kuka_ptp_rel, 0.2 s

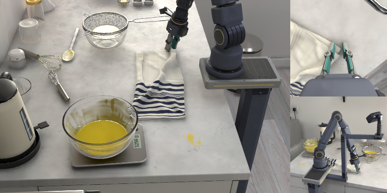R joints 65 23 2 140 44 3 -55, 267 -279 20, 16 -20 -97, -79 -62 0, 21. Camera 441 1156 879, -4 -79 -62, -100 4 0

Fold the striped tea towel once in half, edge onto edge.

PTP_REL {A1 -0.28, A2 0.02, A3 -0.09, A4 -0.02, A5 0.08, A6 0.05, A7 0.14}
GRIP(8.3)
